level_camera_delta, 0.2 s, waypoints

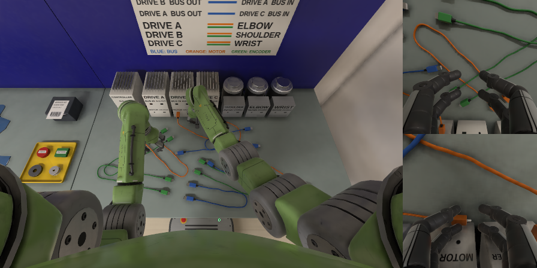R -15 782 506, 0 98 22, -100 0 0, 28, tips 18 -22 146, 18 22 147, -18 22 146, -18 -22 146. L -209 703 314, 0 100 2, -100 0 1, 29, tips 19 22 147, 18 -22 147, -18 -23 147, -18 23 146. Base. Head 0 62. Camera 1647, 0 88 47, 100 0 0

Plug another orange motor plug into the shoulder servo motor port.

R500504498500500500499t500500500i500500500m500500500r500500500 L500500499501500501500t500500500i500500500m500500500r500500500 B500500500
